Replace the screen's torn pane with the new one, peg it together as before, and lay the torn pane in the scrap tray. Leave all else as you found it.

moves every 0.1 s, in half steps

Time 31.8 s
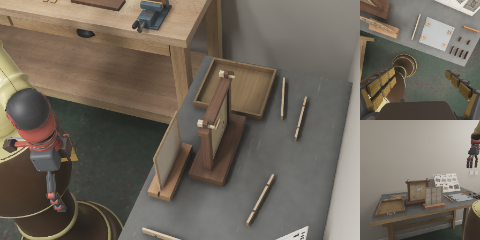C550 R412740398496600499501499400132e343627471

R497496503500500500460
R504498505500500500460
R514500510500502500460
R531506519500504500500
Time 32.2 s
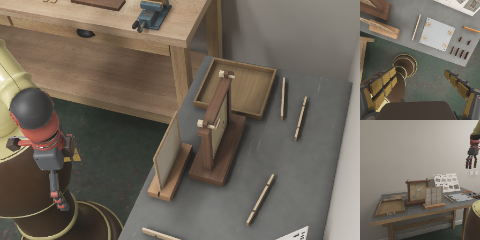C550 R414740400495600499500499400125e344627470

R552510532500506500460
R568514544499508498460
R579514551499508498460
R584514553499510498460
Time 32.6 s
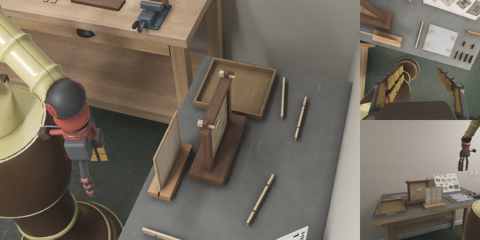C550 R428744407495600499495499400095e351629469

R588512554499510498460
R588510552501510497460
R585508551501510497460
R585510551501510497463
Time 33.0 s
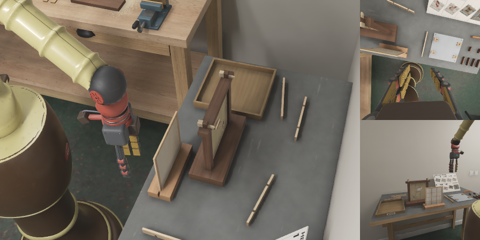C550 R450747419495600499486499401054e362632468

R585516551501508497500
R586520553501508497500
R586522555499510498500
R586520559499510498500
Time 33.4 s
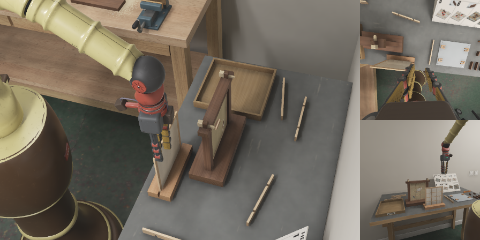C550 R469752430494600500479498402030e375638468

R584514561501510497500
R585512557501510497500
R585516551501510497500
R585522549501510497500
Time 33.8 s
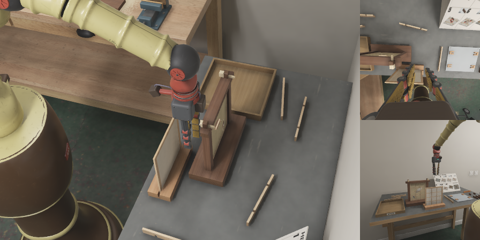C550 R488756442494600500471499404030e389645471

R586522553499510498500
R577518551499510498500
R563512545501508497500
R542506533501506496500
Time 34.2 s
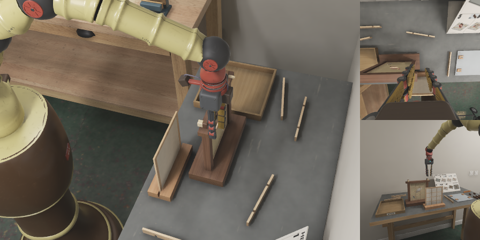C550 R504761452494600501465499406030e402655474

R523502520
R512500511499502498500
R508500506
R508500504
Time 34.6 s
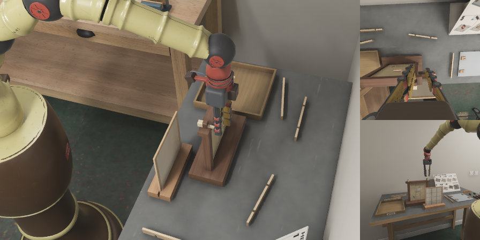C550 R507761454495600500464498407030e406657475

R505500503
hold
hold
hold
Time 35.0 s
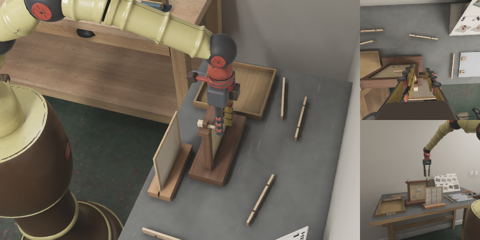C550 R508762454495600500464499407030e406658475

hold
hold
R494494500
hold
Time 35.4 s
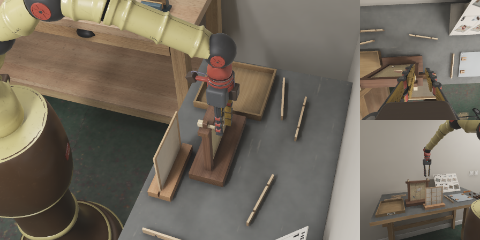C550 R508762454495600500464499407030e406658475

hold
hold
hold
R498508501
R496520499
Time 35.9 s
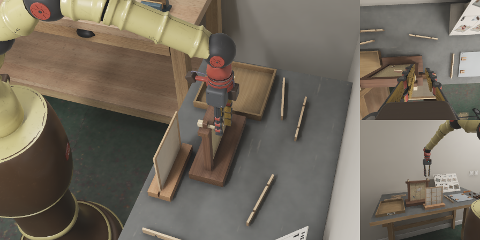C550 R507762454495600500464499407030e406658475

R496536499502500499500
R497542499
R494532502
R487514506
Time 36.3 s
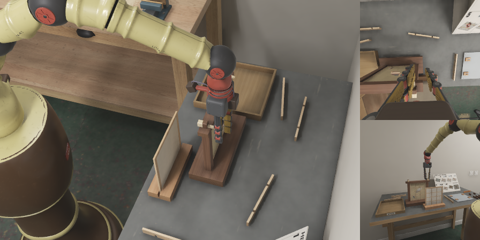C550 R507771454495600501464499407030e408660474

R481502506
R479496507
R492486509
R504478513
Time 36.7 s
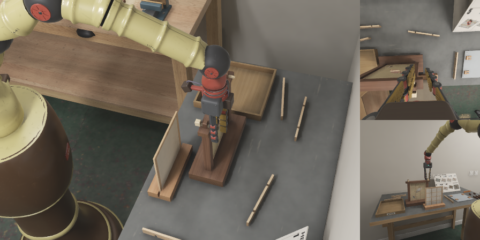C550 R504770456496600501464500407030e406658475

R506480519
R500486525
R479490526
R459494523
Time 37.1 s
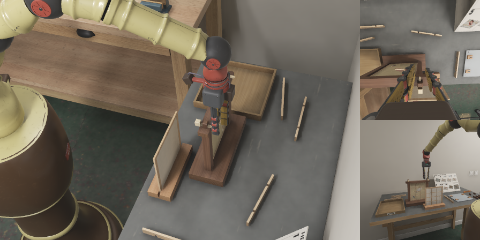C550 R504768461496600501464499407030e404656478

R441496525
R435498527
R446500521
R464500511
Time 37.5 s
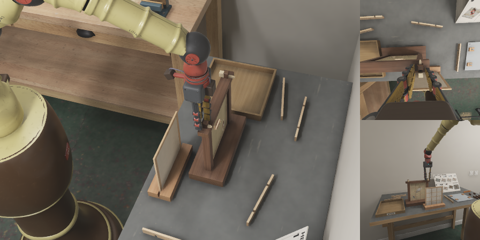C550 R492768466496600501464500407030e396649480

R478500505
R486500502
R492498500
R494496500
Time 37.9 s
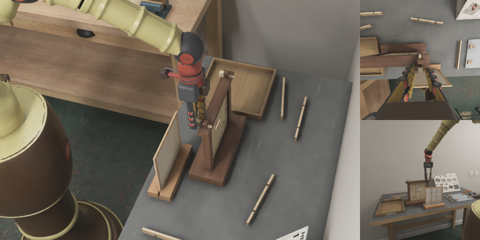C550 R489769467496600501464499407030e394648481

hold
hold
hold
hold
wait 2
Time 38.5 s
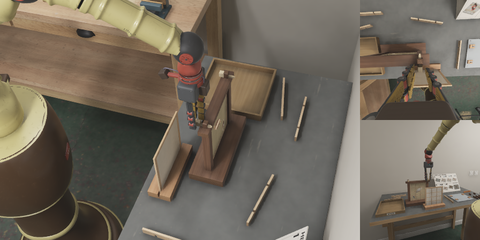C550 R489769467496600501464499407030e394648481

hold
R497496499500502500480
hold
R499496498500500500500
hold
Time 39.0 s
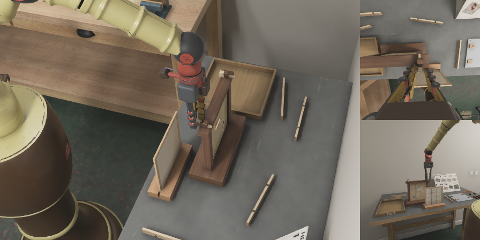C550 R489768467495600501463499407022e394648481

hold
hold
hold
hold
R492498502500500500497
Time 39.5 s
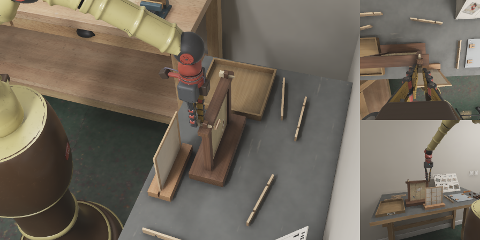C550 R489768467495600501463499407013e394648481

R487498504500500500497
R481496506500500500497
R475496508500500500497
R473498508500500500506
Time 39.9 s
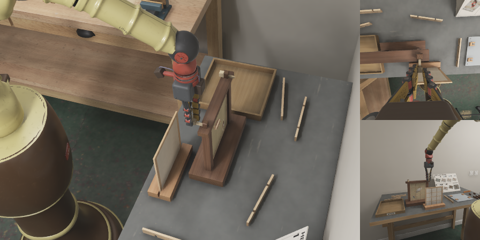C550 R485768468496600501463499407013e391646481

R473496508
R475498508
R481496506
R487498504
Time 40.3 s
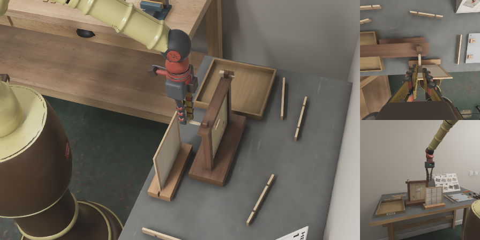C550 R480768470496600501463499407013e388644482

hold
R496496499
R497496499
hold
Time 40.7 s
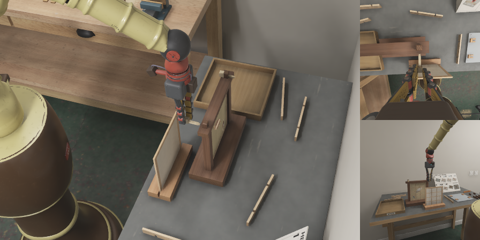C550 R480769470495600501463499407013e388644482

R493496504
R488498514
R479500534
R469500554
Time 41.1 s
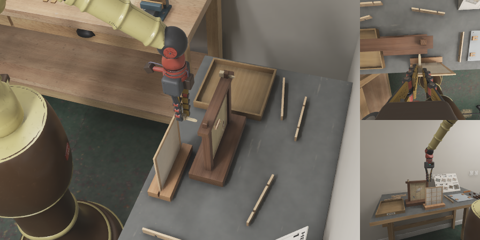C550 R478769474495600501463499407013e386643484

R467506573
R467514588
R474530592
R488548588
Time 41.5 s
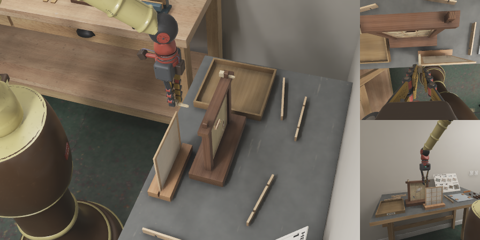C550 R471774494495600500463498407013e384642492

R496566575502498499500
R505578557
R509586541
R507594527
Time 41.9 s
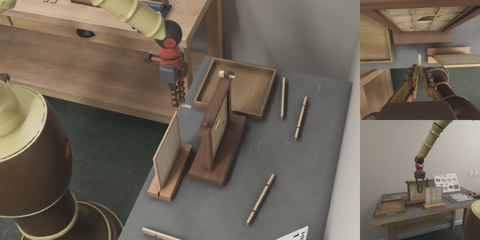C550 R473792507495600500464498407013e393650498

R504598520
R502600514
R500602508
R502602506
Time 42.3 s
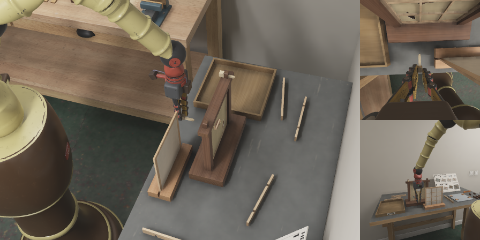C550 R474815510495600500464499407013e404663502

R501594502
R500578500
R499558498
R499536498
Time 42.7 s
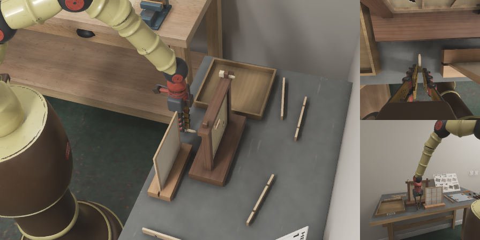C550 R474831511495600501464499407013e412674504

R497520497
R499512496
R499508496500500500514
R499502496500500500510
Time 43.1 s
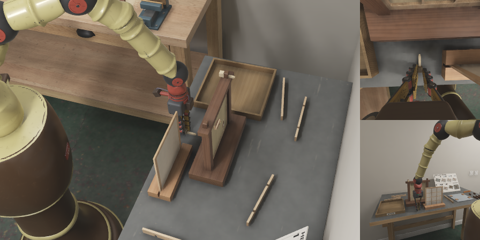C550 R474834511496600501464499407013e414677504

hold
R499502496
hold
hold
